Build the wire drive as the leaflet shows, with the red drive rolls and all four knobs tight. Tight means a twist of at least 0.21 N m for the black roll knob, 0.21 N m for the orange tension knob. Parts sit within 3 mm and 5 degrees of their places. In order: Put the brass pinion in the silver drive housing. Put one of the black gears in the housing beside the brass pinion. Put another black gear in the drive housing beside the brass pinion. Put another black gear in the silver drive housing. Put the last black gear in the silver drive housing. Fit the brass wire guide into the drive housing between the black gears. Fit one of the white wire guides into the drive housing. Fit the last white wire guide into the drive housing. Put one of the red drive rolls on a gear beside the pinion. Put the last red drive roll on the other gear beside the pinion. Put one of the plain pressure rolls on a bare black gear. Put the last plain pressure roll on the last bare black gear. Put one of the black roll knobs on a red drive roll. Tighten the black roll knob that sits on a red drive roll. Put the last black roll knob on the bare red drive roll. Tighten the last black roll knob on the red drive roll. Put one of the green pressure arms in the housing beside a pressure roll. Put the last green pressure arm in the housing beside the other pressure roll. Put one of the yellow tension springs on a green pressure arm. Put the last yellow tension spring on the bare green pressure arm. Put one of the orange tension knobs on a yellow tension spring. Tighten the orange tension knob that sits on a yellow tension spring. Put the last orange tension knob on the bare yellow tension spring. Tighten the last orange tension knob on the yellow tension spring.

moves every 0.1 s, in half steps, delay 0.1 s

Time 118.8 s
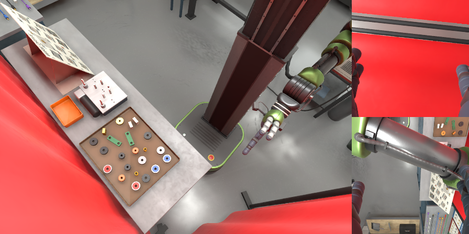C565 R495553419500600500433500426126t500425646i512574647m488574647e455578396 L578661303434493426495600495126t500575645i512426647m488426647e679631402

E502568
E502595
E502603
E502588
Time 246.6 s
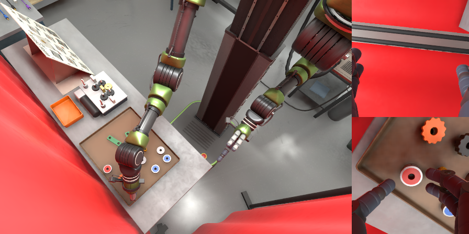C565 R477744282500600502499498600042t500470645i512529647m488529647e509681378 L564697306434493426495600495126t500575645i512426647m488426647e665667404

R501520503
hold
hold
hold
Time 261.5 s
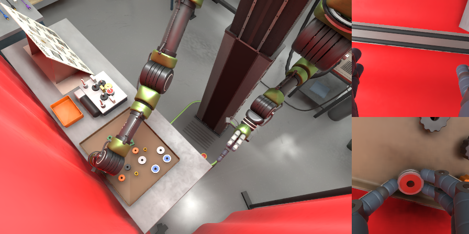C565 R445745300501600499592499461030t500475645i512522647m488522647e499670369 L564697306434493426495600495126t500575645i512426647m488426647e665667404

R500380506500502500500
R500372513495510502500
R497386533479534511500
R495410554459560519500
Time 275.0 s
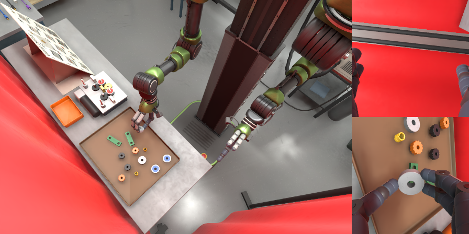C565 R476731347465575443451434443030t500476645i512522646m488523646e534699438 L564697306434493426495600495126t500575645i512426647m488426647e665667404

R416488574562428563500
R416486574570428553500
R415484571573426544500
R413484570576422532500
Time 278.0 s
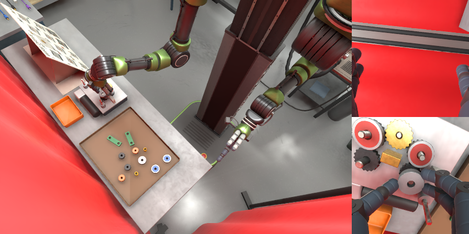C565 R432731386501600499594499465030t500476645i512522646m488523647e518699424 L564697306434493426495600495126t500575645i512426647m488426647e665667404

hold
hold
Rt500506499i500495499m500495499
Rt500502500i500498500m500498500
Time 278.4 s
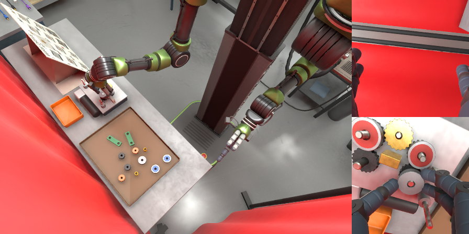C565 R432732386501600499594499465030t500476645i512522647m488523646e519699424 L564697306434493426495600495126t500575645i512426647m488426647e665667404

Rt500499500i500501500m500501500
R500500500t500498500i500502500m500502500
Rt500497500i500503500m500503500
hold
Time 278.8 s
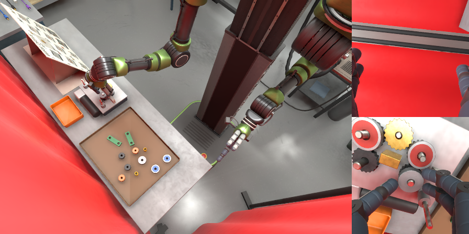C565 R431732386501600499594499465034t500473645i512524647m488524647e518699424 L564697306434493426495600495126t500575645i512426647m488426647e665667404

Ri500503500m500503500
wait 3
R502480501t500498500i500502500m500502500
R503458499
R504424495m500501500
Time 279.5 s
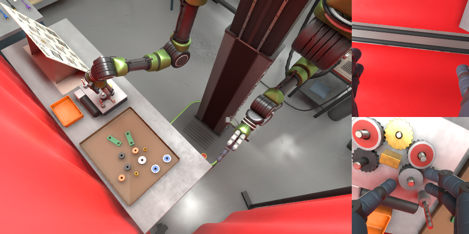C565 R432730386501600499593499465040t500471646i512528647m488528647e518699423 L564697306434493426495600495126t500575645i512426647m488426647e665667404

R509408486
R528422459501498498500
R549454429501496498500
R565488404501494498500
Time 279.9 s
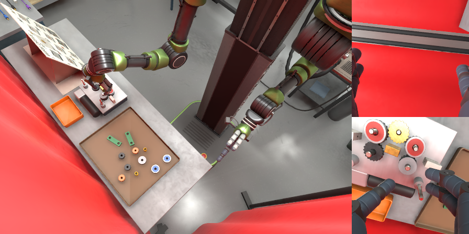C565 R434717382501600499594499465041t500470646i512529647m488529647e514698420 L564697306434493426495600495126t500575645i512426647m488426647e665667404

R572510396500494500500
R572522394500492500500
R572526396
R570524396498494499500
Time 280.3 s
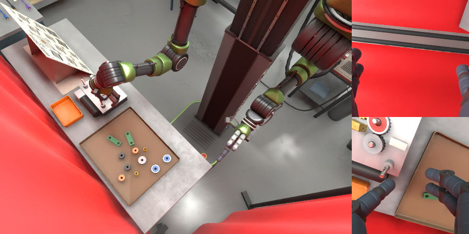C565 R446718365501600500595499469041t500470646i512529647m488529647e516698416 L564697306434493426495600495126t500575645i512426647m488426647e665667404

R570524396498494499500
R570526396498492499500
R570526396
R570524396498494499500
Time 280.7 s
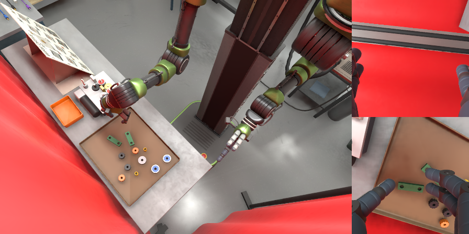C565 R458723346501600500596499473041t500470646i512529647m488529647e517696409 L564697306434493426495600495126t500575645i512426647m488426647e665667404

R570524396498494499500
R572524396499492497500
R572526396
R569526397498494499500
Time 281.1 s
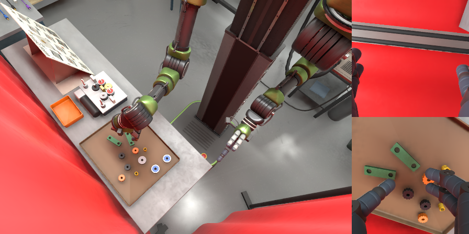C565 R470728328501600500597499476041t500470646i512529647m488529647e518694400 L564697306434493426495600495126t500575645i512426647m488426647e665667404

R565526404498494499500
R551528425
R536530449498496499500
R517524476
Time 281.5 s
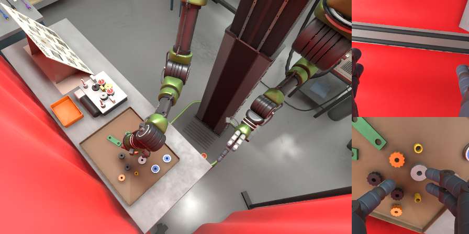C565 R480733312501600500598499479041t500470646i512529647m488529647e519690390 L564697305434493426495600495126t500575645i512426647m488426647e665667404

R507512492
hold
hold
R501498503500500500500
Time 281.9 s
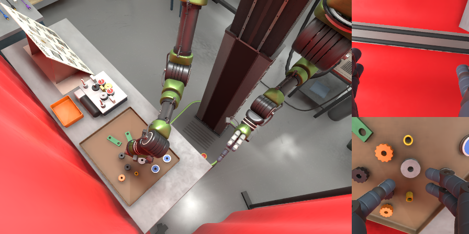C565 R482735310501600499598499480041t500470646i512529647m488529647e519690390 L564697306434493426495600495126t500575645i512426647m488426647e665667404

R501502503
R501518504
R500538506
R502552507
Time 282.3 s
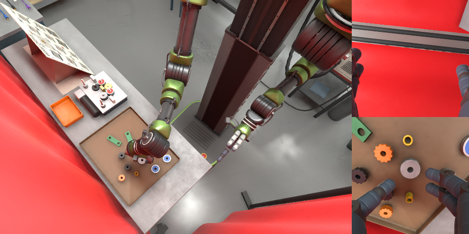C565 R482738310501600500598499480041t500470646i512529647m488529647e519690390 L564697306434493426495600495126t500575645i512426647m488426647e665667404

R500556506
R501548504
R501536503
R501520503
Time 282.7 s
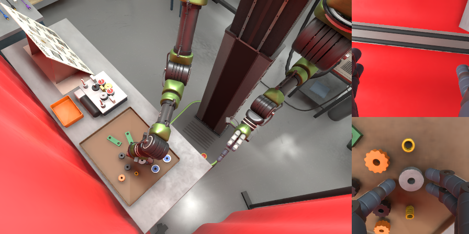C565 R482746311501600500598499480041t500470646i512529647m488529647e520690391 L564697306434493426495600495126t500575645i512426647m488426647e665667404

hold
hold
Rt500504500i500495500m500495500
Rt500505500i500494500
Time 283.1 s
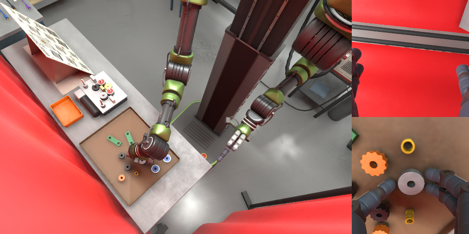C565 R482747311501600500598499480041t500470645i512528647m488528647e520690391 L564697306434493426495600495126t500575645i512426647m488426647e665667404

Rm500494500
Rt500505500i500494500m500494500
Rt500505500i500494500m500494500
Rt500500501i500494499m500499499
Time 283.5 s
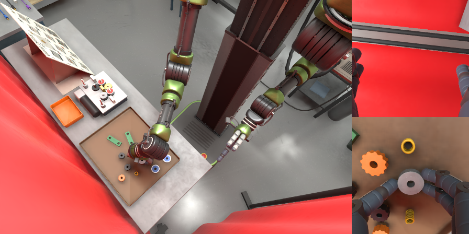C565 R482747311501600500598499480031t500475646i512522647m488523647e520690391 L564697306434493426495600495126t500575645i512426647m488426647e665667404

Rt500502499i500498499m500497499
Rt500506498i500496498m500495498
Rt500509497i500494498m500493498
Rm500493498
R501498503
R501486503
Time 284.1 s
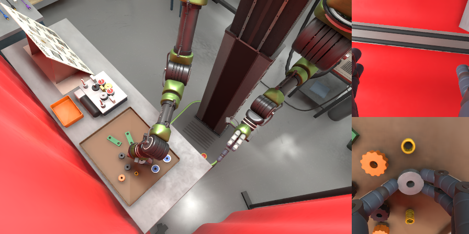C565 R482747311501600500598499480029t500475645i512521647m488522646e520690391 L564697306434493426495600495126t500575645i512426647m488426647e665667404

R501466503
R499432502
R499406504497504501500
R492388516488522504500
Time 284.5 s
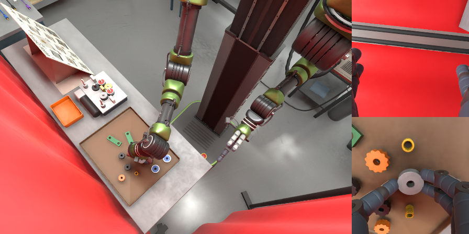C565 R482743311501600500598499480029t500476645i512521647m488522646e520690391 L564697306434493426495600495126t500575645i512426647m488426647e665667404

R485390529474542508500
R477418545449562511500
R473452552431572515500
R469480563426584509500
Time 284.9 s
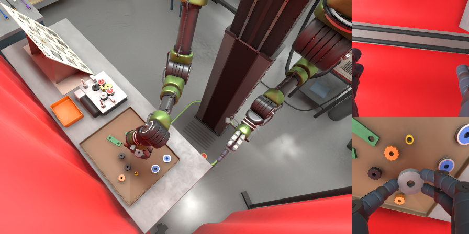C565 R479724315494598481590497456029t500476645i512521647m488521646e521694400 L564697305433493426495600495126t500575645i512426647m488426647e665667404

R463492567430594498500
R458496570435598485500
R456500569437600475500
R456500569439598469500
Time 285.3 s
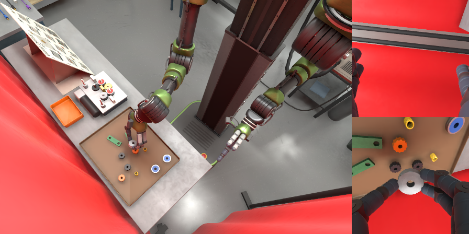C565 R472722325475583450554470422029t500476645i512521647m488521646e524698417 L564697306433493426495600495126t500575645i512426647m488426647e665667404

R455498571442598462500
R452496572443596458500
R452496574444596454500
R450496573448594451500
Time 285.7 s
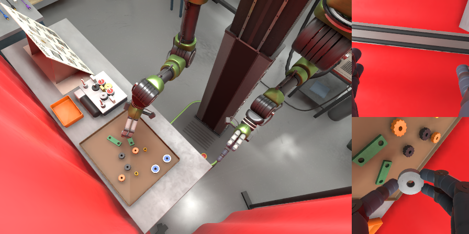C565 R464721337460571442496435424029t500476645i512521647m488521646e527700427 L564697306433493426495600495126t500575645i512426647m488426647e665667404

R451496571450594445500
R451496571453594442500
R451496571455594441500
R451496571460596441500
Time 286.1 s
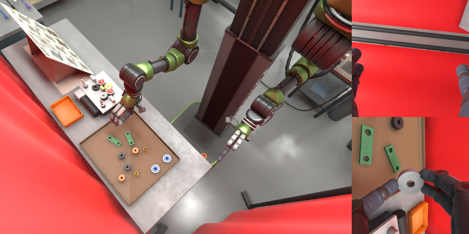C565 R455721349450568447440429465029t500476645i512521647m488521646e529700430 L564697306433493426495600495126t500575645i512426647m488426647e665667404

R451494570462596440500
R450494567468598437500
R450494567472598437500
R451494565478600437500
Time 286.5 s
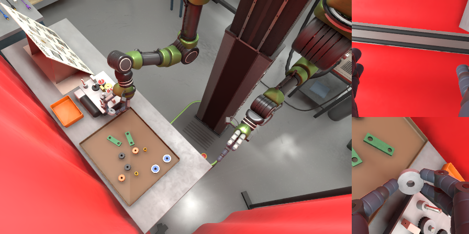C565 R446720362450577460413455523029t500476645i512521647m488521646e527700429 L564697306434493426495600495126t500575645i512426647m488426647e665667404

R451494563482600438500
R452494561486602440500
R452494561491604442500
R452494561495606443500
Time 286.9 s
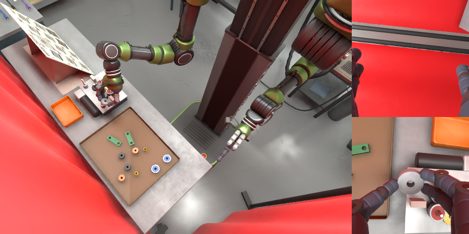C565 R438720373463590478433491574029t500476645i512521647m488521646e521699427 L564697306434493426495600495126t500575645i512426647m488426647e665667404

R452494561498608446500
R451494563501610451500
R453494564502614458500
R453494566503616467500
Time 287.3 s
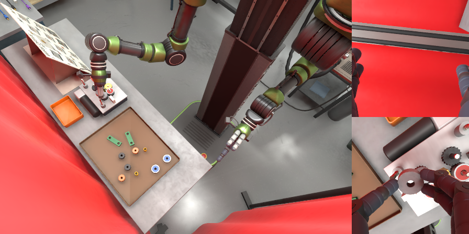C565 R430719384486599495491504600029t500476645i512521647m488521646e512698426 L564697306434493426495600495126t500575645i512426647m488426647e665667404

R455496566503616475500
R456510563501612485500
R460524558501602492500
R472540541501572496500
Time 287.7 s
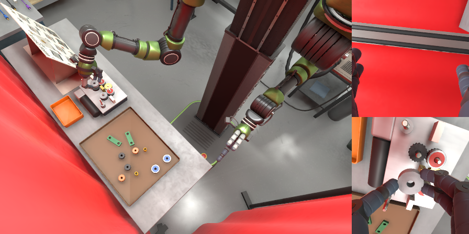C565 R422720396500600500557500582029t500476645i512521647m488521646e510697427 L564697306434493426495600495126t500575645i512426647m488426647e665667404

R485546524503542499500
R497536509502516501500i500493498
hold
hold
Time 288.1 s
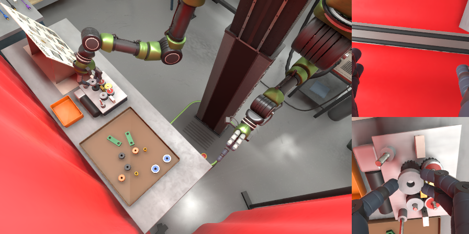C565 R419727400501600501576499565029t500476645i512521647m488521646e512698427 L564697306434493426495600495126t500575645i512426647m488426647e665667404

hold
hold
R505502498502500501500
R505508498504500499500
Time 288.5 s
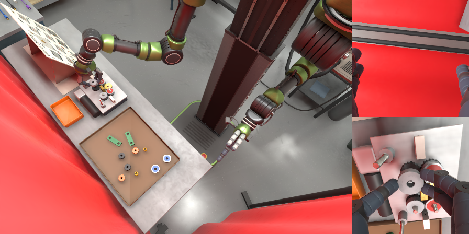C565 R419727400501600501576499565029t500476645i512521647m488521646e512698427 L564697306434493426495600495126t500575645i512426647m488426647e665667404

R505512498
R503514499
R503510499
hold
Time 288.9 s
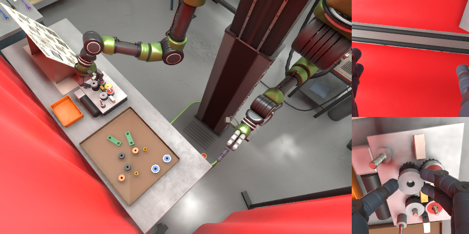C565 R420730399501600503576497565029t500476645i512521647m488521646e513698427 L564697306434493426495600495126t500575645i512426647m488426647e665667404

hold
hold
R502504501
R502508501
R502508501
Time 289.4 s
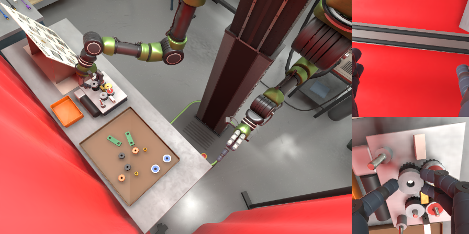C565 R420730399501600503576497565029t500476645i512521647m488521646e513698427 L564697306434493426495600495126t500575645i512426647m488426647e665667404

hold
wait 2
Rt500506499i500495499m500495499
Rt500502500i500498500m500498500
Rt500499500i500501500m500501500
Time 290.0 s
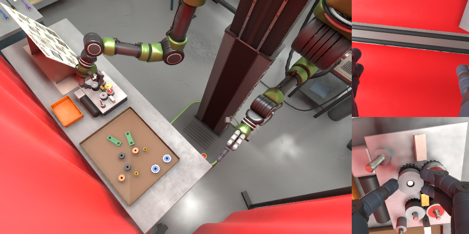C565 R420731400501600503576497565029t500475645i512521647m488521647e513698427 L564697306434493426495600495126t500575645i512426647m488426647e665667404

Rt500498500i500502500m500502500
Rt500497500i500504500m500504500
hold
Rt500499500i500504500m500504500
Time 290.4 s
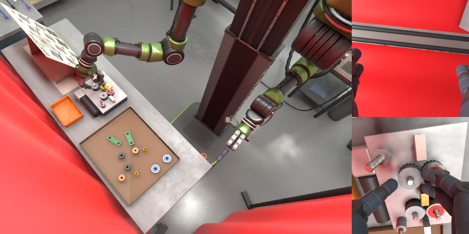C565 R420731399501600503576497565034t500473645i512524647m488524647e513698427 L564697306434493426495600495126t500575645i512426647m488426647e665667404

hold
R500500500
Ri500502500
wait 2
R502480501
R503458497501498498500
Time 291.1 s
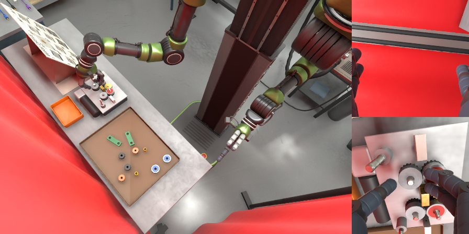C565 R419731399501600503576497565038t500472645i512527647m488527647e513698427 L564697306434493426495600495126t500575645i512426647m488426647e665667404

R511434481500488500500
R522428457500474500500
R537444426500456500500t500499500
R548468403500440500500
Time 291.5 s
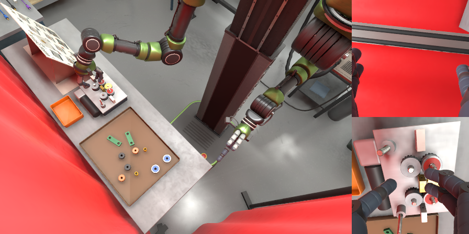C565 R422721395501600503570497572038t500472645i512527647m488527647e510697425 L564697306434493426495600495126t500575645i512426647m488426647e665667404

R556488388500432500500
R558496383498428499500
R558498381496428499500
R558500383496428499500
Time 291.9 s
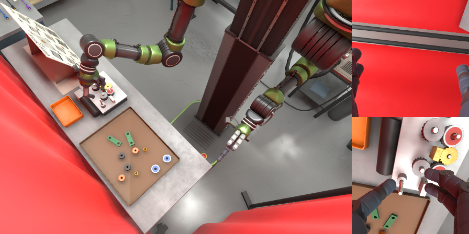C565 R431718376499600504536497593039t500471645i512528647m488527647e509697421 L564697306434493426495600495126t500575645i512426647m488426647e665667404

R558500383496428499500
R558498383498428499500
R558498381499428497500
R558498381499428497500
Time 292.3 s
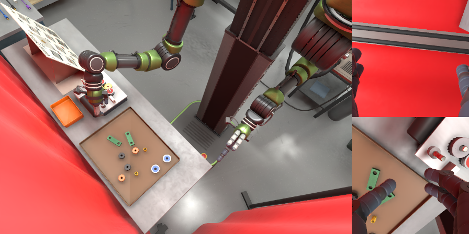C565 R439719358499600502499498600039t500471645i512528647m488527647e507696417 L564697306434493426495600495126t500575645i512426647m488426647e665667404

R558498383497428497500
R558498383497428497500
R557500384497428497500
R556502388499430497500
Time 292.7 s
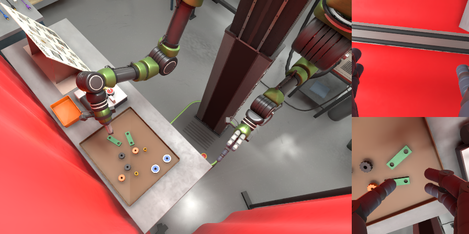C565 R450718335499600501452498588039t500471645i512528647m488527647e501691403 L564697306434493426495600495126t500575645i512426647m488426647e665667404

R549516401498438499500
R542532415498448499500
R530550441498464499500
R520558463498476499500
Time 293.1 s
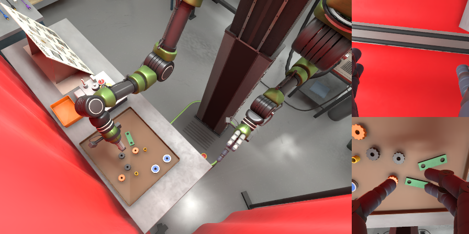C565 R458722318499600501424499565039t500471645i512528647m488527647e499686393 L564697306434493426495600495126t500575645i512426647m488426647e665667404

R510560484498488499500
R504552495
R502534501
hold
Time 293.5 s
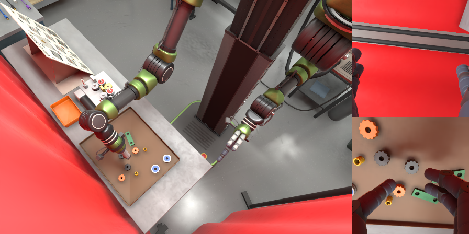C565 R460732314500600500419500559039t500471645i512528647m488527647e499686392 L564697306434493426495600495126t500575645i512426647m488426647e665667404

hold
hold
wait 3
R501498504
hold
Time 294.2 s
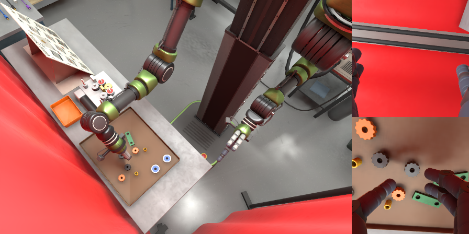C565 R460733314500600500419500559039t500471645i512528647m488527647e499686392 L564697306434493426495600495126t500575645i512426647m488426647e665667404

hold
hold
R499520502t500503500i500498500m500498500
R500540500t500503499i500497499m500497499
R499556502t500502500i500498500m500498500
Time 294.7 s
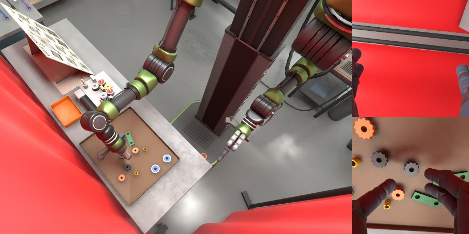C565 R460735315500600500419500559037t500472645i512527647m488527647e499686392 L564697306434493426495600495126t500575645i512426647m488426647e665667404

R500554500t500502499i500497499m500497499
R499546502t500499500i500501500m500501500
R499534502t500500501i500499500m500500501
R501518503i500500501m500501501
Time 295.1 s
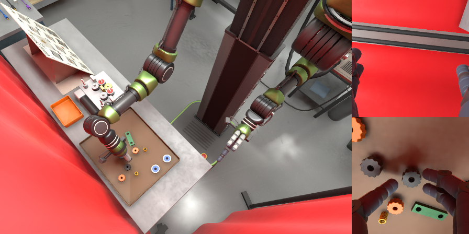C565 R460744314500600500419500559034t500474645i512525646m488525646e499686392 L564697306434493426495600495126t500575645i512426647m488426647e665667404

R501508503
hold
hold
hold
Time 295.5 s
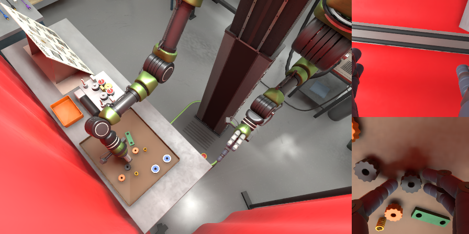C565 R460746315500600500419500559034t500474646i512525647m488525647e499686392 L564697306434493426495600495126t500575645i512426647m488426647e665667404

Rt500505500i500495500m500495500
Rt500506500i500494500m500494500
Rt500506500i500494500m500494500
Rt500506500i500494500m500494500
Rt500506500i500494500m500494500
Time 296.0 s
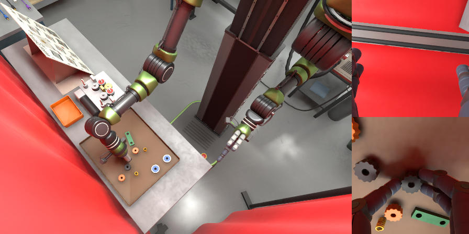C565 R460746315500600500419500559022t500480646i512519647m488519647e499686392 L564697306434493426495600495126t500575645i512426647m488426647e665667404

Rt500501499i500498499m500494499
Rt500505498i500495498m500496498
Rt500512495i500490496m500492497
Rt500520492i500485495m500488495
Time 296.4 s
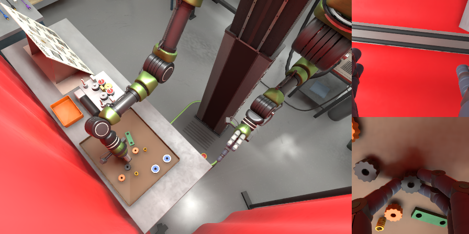C565 R460746315500600500419500559020t500480646i512518647m488517647e499686392 L564697306434493426495600495126t500575645i512426647m488426647e665667404

hold
R502496501t500517493i500485495m500487495
R502484501i500485494
R502466501
